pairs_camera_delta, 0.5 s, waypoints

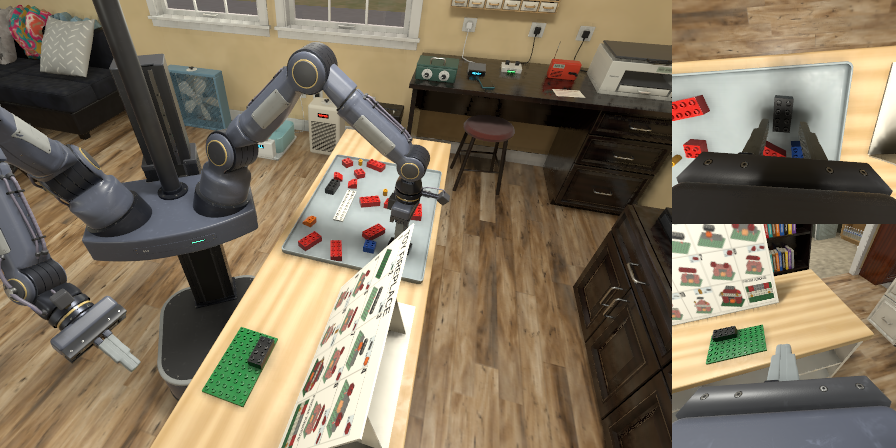R -371 253 676, 74 67 4, -49 58 -66, 0. L 180 23 1025, -1 75 66, -44 59 -68, 43. Base. Camera 765, 0 -75 -66

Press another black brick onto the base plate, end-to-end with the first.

R: position x=+0 y=+0 z=+0 grip=+1 | L: position x=+0 y=+10 z=+9 rotation rx=-0.2 ry=+0.4 rz=-0.5 | base forward=+0 left=+0 turn_left=+0.0
